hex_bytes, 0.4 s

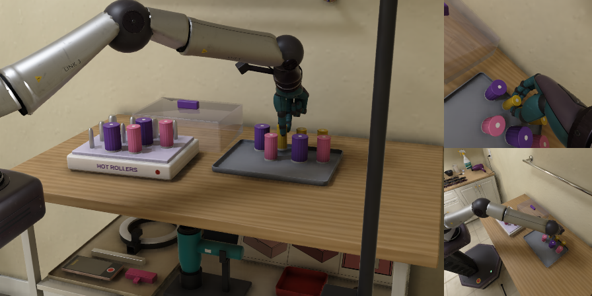R 145 423 1314, 0 100 0, 23 0 97, 16, tips 14 29 124, 24 62 126, 6 59 125, -10 41 57, -21 41 52. Base. Camera 488, -1 34 94, 100 2 0

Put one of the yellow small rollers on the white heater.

8977D84D68008006FAFBF8008008008008008008008008007FC80F7F87FE8067F4800800800
